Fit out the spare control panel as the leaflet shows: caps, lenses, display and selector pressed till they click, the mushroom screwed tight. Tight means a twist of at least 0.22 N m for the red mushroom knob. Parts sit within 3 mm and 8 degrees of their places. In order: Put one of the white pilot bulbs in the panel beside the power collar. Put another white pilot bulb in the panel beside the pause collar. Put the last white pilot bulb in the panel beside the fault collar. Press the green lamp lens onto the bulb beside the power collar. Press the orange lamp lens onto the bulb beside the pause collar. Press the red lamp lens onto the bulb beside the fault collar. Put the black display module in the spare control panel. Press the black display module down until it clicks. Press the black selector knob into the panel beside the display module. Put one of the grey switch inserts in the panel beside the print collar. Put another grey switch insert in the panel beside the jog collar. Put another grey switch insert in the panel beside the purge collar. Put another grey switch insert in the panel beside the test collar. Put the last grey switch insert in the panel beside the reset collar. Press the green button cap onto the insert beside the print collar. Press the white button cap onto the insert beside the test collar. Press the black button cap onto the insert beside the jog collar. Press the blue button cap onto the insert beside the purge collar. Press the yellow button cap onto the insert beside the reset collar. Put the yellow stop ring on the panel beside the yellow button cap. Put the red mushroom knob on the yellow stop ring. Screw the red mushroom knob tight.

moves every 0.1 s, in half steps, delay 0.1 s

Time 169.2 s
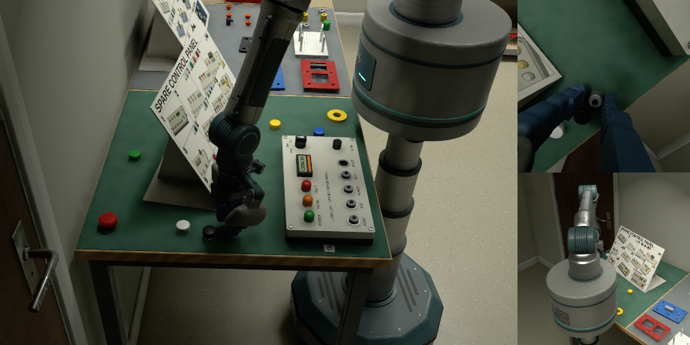C540 R492725467500600500549500413030e530579502

hold
R502498501500500500470
hold
hold
hold
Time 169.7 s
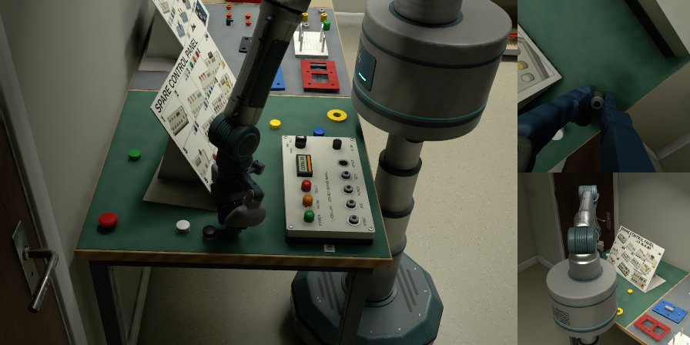C540 R492725467500600500549500413020e530579502

hold
hold
R501482502
R504466505
R517446514
R533440528500502500500
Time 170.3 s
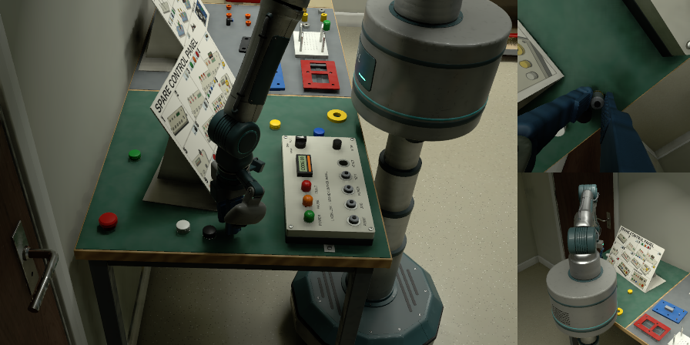C540 R492721468500600500549500413019e531574503

R555448544500504500500
R575464561500506500500
R585474568501506498500
R584474571501506498500
R580470570502506499500
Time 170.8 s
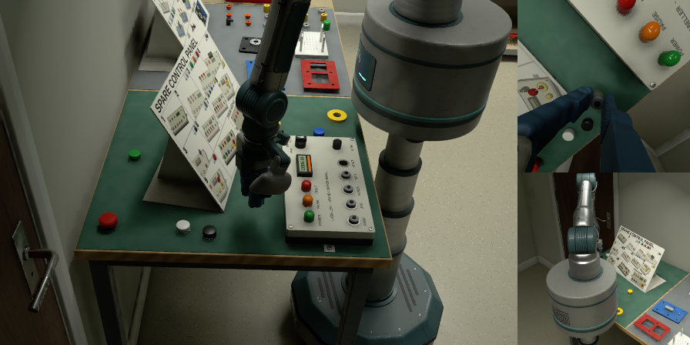C540 R506712479499600499546500411019e535559505

R578464573500506500500
R578462571502506499500
R578464573501506498500
R581472570501506498500
R585482568502506499500
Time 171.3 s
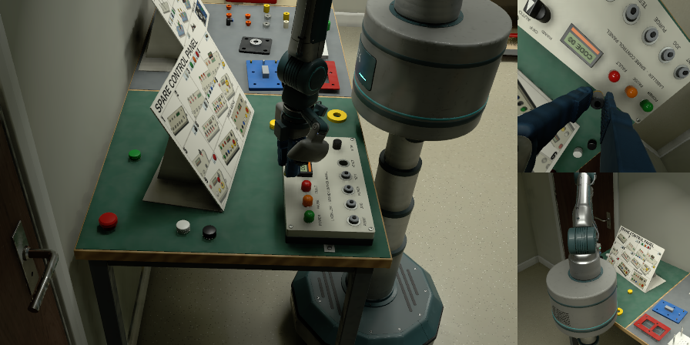C540 R525704496500600500541500409019e540546509

R589496565500506500500
R592508562500506500500
R593518558499506498500
R588524555501506498500
R572526545501506498500
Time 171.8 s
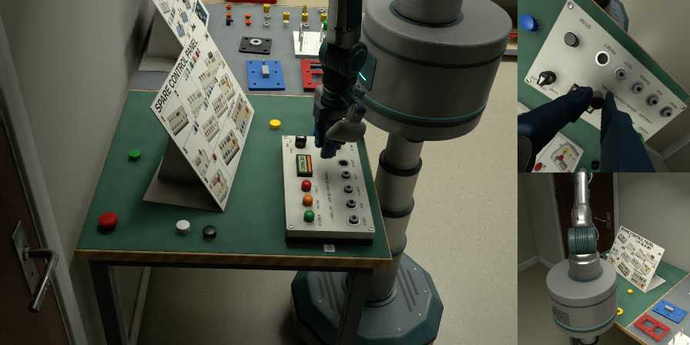C540 R550704512500600500536500407019e544546504

R552526533500504500500
R528524517
R511518509
R501510504
R501502502
